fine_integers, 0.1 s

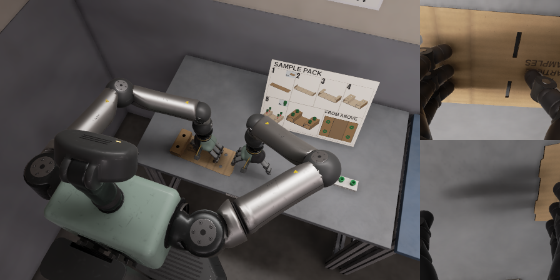R 474 -253 67, -1 0 -100, 7 100 0, 126, tips 0 -74 145, 23 73 147, 0 73 147, -23 73 147. L 488 -48 20, 0 -1 -100, 7 100 -1, 77, tips 0 48 145, 23 -47 146, 0 -47 146, -23 -48 146. Base. Camera -99 -364 1348, 43 21 -88, 36 -93 -5
47379,-25301,6725,-1090,-31318,-60,12610,0,-7359,14503,2303,7282,14691,0,7273,14682,-2303,7272,14670,48827,-4831,1955,1161,31342,-113,7718,0,4797,14467,2303,-4699,14592,0,-4691,14605,-2303,-4841,14623,0,0,0

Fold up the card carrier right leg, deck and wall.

47391,-26491,4869,-1103,-31307,-46,12605,0,-7195,14513,2303,7136,14737,0,7114,14720,-2303,7112,14708,48601,-4603,530,1204,31398,43,8429,0,5173,14450,2303,-5025,14644,0,-5027,14652,-2303,-5029,14660,1,9,1
